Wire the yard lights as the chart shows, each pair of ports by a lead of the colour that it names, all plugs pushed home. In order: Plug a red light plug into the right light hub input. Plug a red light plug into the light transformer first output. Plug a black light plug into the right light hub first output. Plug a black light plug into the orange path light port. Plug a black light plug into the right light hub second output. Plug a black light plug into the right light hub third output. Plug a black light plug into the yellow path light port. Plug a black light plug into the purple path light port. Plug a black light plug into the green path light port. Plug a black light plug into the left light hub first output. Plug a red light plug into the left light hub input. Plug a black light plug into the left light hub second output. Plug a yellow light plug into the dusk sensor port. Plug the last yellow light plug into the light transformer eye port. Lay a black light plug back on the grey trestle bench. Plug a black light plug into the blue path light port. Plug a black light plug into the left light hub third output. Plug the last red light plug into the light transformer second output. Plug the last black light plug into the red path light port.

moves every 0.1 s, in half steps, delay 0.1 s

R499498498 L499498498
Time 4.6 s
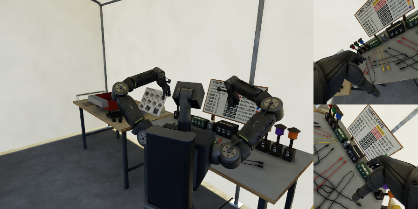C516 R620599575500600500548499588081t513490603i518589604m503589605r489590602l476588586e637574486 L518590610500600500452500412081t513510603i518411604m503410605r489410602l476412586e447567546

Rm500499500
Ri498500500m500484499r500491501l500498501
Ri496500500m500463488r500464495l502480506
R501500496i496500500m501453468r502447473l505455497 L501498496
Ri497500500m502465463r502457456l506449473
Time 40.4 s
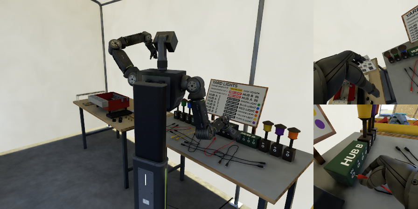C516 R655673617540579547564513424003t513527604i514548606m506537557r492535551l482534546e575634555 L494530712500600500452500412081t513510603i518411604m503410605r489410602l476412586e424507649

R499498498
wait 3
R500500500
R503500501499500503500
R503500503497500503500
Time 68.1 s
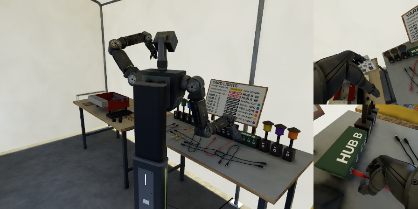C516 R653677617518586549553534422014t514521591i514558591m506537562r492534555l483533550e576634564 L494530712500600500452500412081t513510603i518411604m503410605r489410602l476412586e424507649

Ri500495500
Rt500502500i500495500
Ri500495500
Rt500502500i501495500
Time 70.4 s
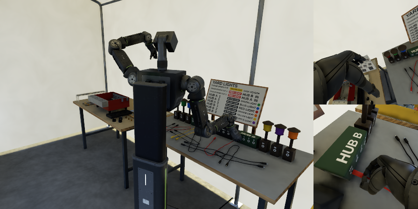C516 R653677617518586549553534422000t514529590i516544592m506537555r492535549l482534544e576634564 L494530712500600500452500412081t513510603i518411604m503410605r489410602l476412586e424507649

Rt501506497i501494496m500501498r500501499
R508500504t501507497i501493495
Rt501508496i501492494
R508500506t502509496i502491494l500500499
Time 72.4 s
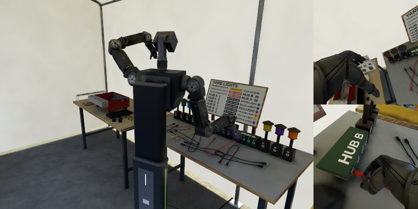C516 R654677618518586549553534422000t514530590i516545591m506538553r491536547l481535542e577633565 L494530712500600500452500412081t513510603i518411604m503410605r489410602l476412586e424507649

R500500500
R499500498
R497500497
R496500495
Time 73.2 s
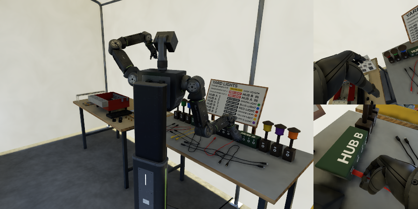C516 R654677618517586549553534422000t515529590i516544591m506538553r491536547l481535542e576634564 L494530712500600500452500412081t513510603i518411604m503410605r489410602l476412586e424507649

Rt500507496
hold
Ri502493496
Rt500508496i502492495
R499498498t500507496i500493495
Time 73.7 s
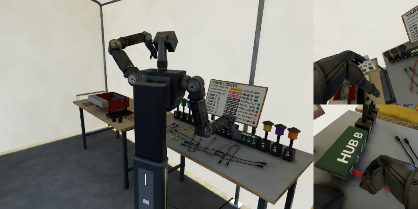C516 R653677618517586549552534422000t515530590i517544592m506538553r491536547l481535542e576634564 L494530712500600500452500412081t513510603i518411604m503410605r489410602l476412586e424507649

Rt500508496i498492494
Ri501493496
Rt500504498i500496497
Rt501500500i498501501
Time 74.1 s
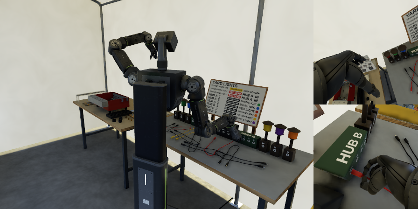C516 R653677617517586549552534422000t514531589i518542590m506538553r491536547l481535542e576634564 L494530712500600500452500412081t513510603i518411604m503410605r489410602l476412586e424507649

Rt501495501i499508502m500499504r500500501l500499501
Rt500490501i498514502m500499503r500498505l501498504
Rt499488502i497518502m500499506r500499504l500499503
Rt499492502i498514501m500499506r501498504l501499505
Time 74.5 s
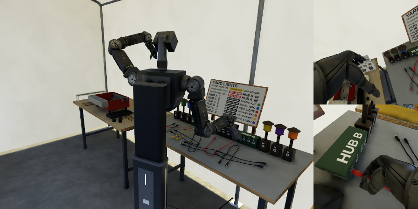C516 R653677618517586549552534422002t515528590i516548591m506537556r491535548l482534544e576634564 L494530712500600500452500412081t513510603i518411604m503410605r489410602l476412586e424507649

Rt500497500i499505500m499500505r500499504
Rr500499504l501500503
Ri500498500m500500501r500500503
Rm500500501l500500501
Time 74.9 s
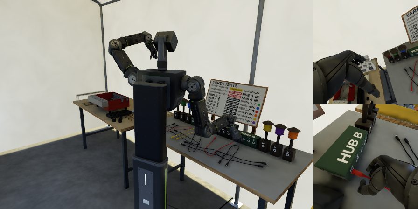C516 R653677618517586549552534422015t514520591i514560592m505536561r491533554l482533549e576634564 L494530712500600500452500412081t513510603i518411604m503410605r489410602l476412586e424507649

R499498498
R496486499e482502516
R491474499e463504537
R484464501e440504563
R478462503e433500574
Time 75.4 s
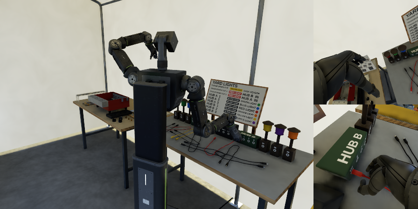C516 R653675618517586549553534422015t514520590i514558592m505536562r492533556l482533550e574634566 L494530712500600500452500412081t513510603i518411604m503410605r489410602l476412586e424507649

R482474502499500498500e449498556
R489486499
hold
hold
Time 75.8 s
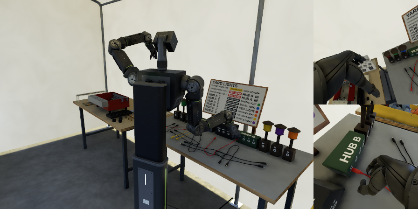C516 R650670618518585549553534422015t514520590i514558592m505536562r492533556l482533550e565634576 L494530712500600500452500412081t513510603i518411604m503410605r489410602l476412586e424507649

hold
hold
hold
R490498503
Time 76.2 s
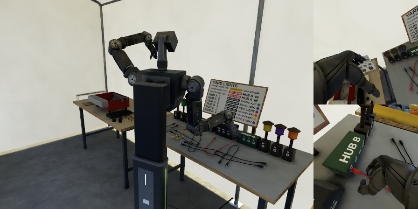C516 R650670618518585549553533422015t514520590i514558592m505536562r492533556l482533550e564634576 L494530712500600500452500412081t513510603i518411604m503410605r489410602l476412586e424507649

R479496507e478498515
R462494514e461496523
R451492518e450494526
R450494520
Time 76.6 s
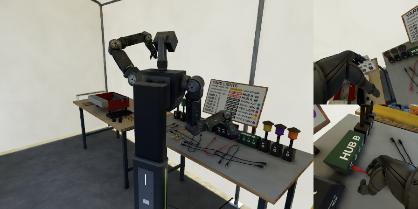C516 R647669619518585549553533422015t514520590i514558592m505536562r492533556l482533550e561634578 L494530712500600500452500412081t513510603i518411604m503410605r489410602l476412586e424507649

R466496513
hold
hold
hold
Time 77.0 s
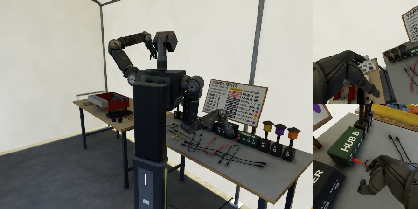C516 R640668622518585549553533422015t514520590i514558592m505536562r492533556l482533550e555633580 L494530712500600500452500412081t513510603i518411604m503410605r489410602l476412586e424507649

hold
hold
R499500498
L499494496
Re499488498 L501484496e503486501
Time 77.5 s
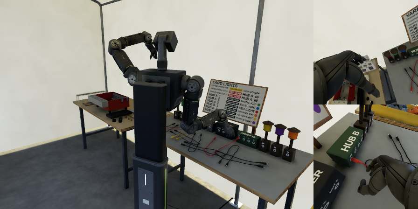C516 R640669622518585549553533422015t514520590i514558592m505536562r492533556l482533550e555633580 L494530712500600500452500412081t513510603i518411604m503410605r489410602l476412586e424507649

Re501476496 L501474496e503474501
Re501464496 L501464496e501464502
R501502496e503460495 L501460496e501460502
Re503458495 L501456496e501456502
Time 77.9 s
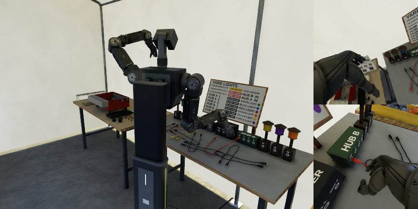C516 R640669622518585549553533422015t514520590i514558592m505536562r492533556l482533550e555628579 L494524712500600500452500412081t513510603i518411604m503410605r489410602l476412586e424502649

Re503458495 L501456497e503456501
R499498498e503462497 L501460497e503460501
Re503468497 L501468497e503468501
R499496498 L501478496e501478502
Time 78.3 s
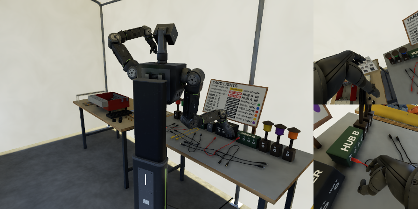C516 R640669622518585549553533422015t514520590i514558592m505536562r492533556l482533550e555623579 L494518712500600500452500412081t513510603i518411604m503410605r489410602l476412586e424496649

L499488496
L499494496
hold
hold
hold
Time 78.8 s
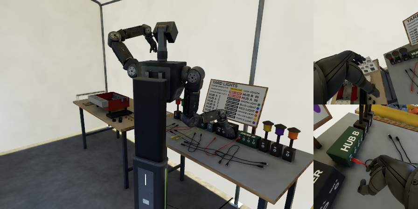C516 R640669622518585549553533422015t514520590i514558592m505536562r492533556l482533550e555620578 L494516712500600500452500412081t513510603i518411604m503410605r489410602l476412586e424494649

R500500494 B500500501
R499500484500502500500 B502499505
R499500471500504500500 B504498510
R500500460500506500500 B506497514
R499500452500508500500 B507496517
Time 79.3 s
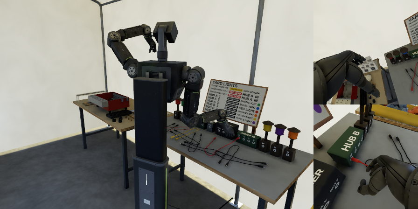C516 R640668623518585549553533422015t514520590i514558592m505536562r492533556l482533550e555620579 L492516712500600500454500411081t513510603i518411604m503410605r489410602l476412586e423493648

R499500444500508500500 B508495519
R498500442500510500500 B508495520
R498500442500510500500 B508496519
R498500448500508500500 B507497517
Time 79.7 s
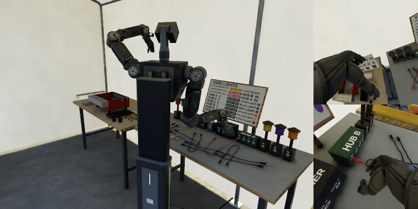C516 R641669623518585549554533422015t514520590i514558592m505536562r492533556l482533550e555621579 L487516714500600500459500409081t513510603i518411604m503410605r489410602l476412586e422493645

R497500457500506500500 B505497514
R497498470500504500500 B504498509
R498498480500504500500 B502499504
hold
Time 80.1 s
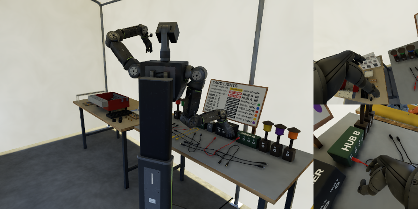C516 R640669622518585549554533422015t514520590i514558592m505536562r492533556l482533550e555621579 L484516714500600500462500408081t513510603i518411604m503410605r489410602l476412586e421493644

hold
hold
hold
hold
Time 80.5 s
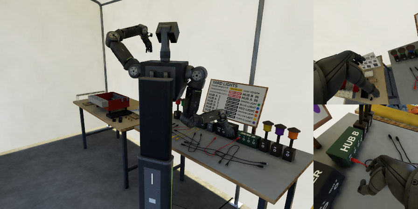C516 R640668622518585549553533422015t514520590i514558592m505536562r492533556l482533550e555621579 L484516714500600500462500408081t513510603i518411604m503410605r489410602l476412586e421493644

hold
hold
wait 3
R492502501499496498500
R481506506499494496500e494502481
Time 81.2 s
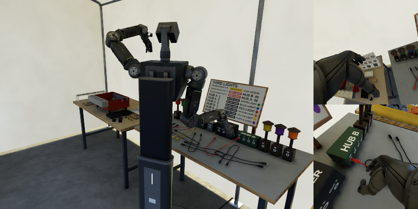C516 R640668622518585549553533422015t514520590i514558592m505536562r492533556l482533550e555621579 L484516714500600500462500408081t513510603i518411604m503410605r489410602l476412586e421493644

R468510510496488493500e491502465
R456512514495484491500e491502452
R441516519494478489500e490500440
R428520525494474487500e492498433
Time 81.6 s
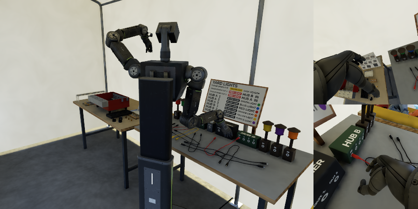C516 R635670624518586548559529425015t514520590i514558592m505536562r492533556l482533550e553621574 L484516714500600500462500408081t513510603i518411604m503410605r489410602l476412586e421493644

R421522529493470485500e499498431
R421520529495470485500e507496437
R429520527495472485500e515498447
R438520524498476488500e518498459
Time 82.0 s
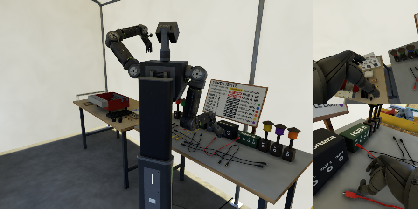C516 R622673629518586547573520434015t514520590i514558592m505536562r492533556l482533550e552621563 L484516714500600500462500408081t513510603i518411604m503410605r489410602l476412586e421493644

R451518518499482490500e518498471
R464512511500486494500e515498481
R481506506e510500491
hold
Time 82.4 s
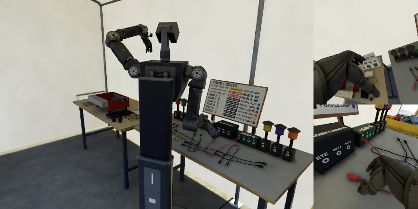C516 R613676633519586548581514443015t514520590i514558592m505536562r492533556l482533550e555621557 L484516714500600500462500408081t513510603i518411604m503410605r489410602l476412586e422493644

hold
R499500498
R499500498500500500500
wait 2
R506500505497500497500e512502505
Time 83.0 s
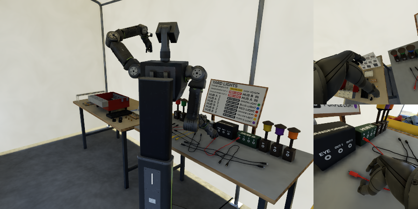C516 R612677633518586548582514444015t514520590i514558592m505536562r492533556l482533550e555621557 L484516714500600500462500408081t513510603i518411604m503410605r489410602l476412586e422493644

R511500509496500495500e524504509
R520504517493498492500e536506516
R525508519492498488500e535506525
R527516525491498486500e530506537
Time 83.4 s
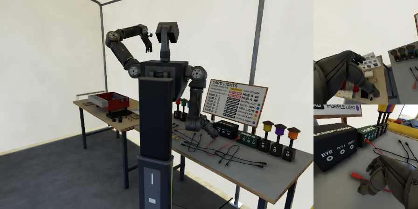C516 R614677635521586546583509445015t514520590i514558592m505536562r492533556l482533550e559621558 L484516714500600500462500408081t513510603i518411604m503410605r489410602l476412586e422493644

R525524528491498486500
R522530522493498490500
R516532516
R509528508
